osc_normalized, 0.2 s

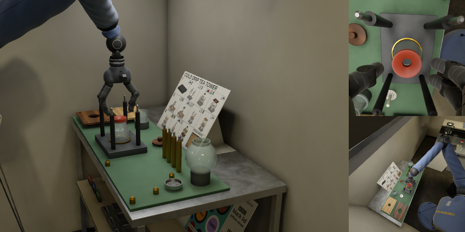R 649 -62 179, 0 0 -100, -99 -16 0, 76, tips 0 -50 176, 15 48 177, -15 48 178. Base. Camera 482 -1605 643, 24 92 -31, 97 -25 1

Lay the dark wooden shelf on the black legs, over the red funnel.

[0.000, -0.004, 0.204, 0.000, 0.000, 0.000, 0.00, 0.000, 0.000, 0.000, 0.000, 0.000, 0.000, 0.000, 0.000, 0.000, 0.000, 0.000, 0.000]
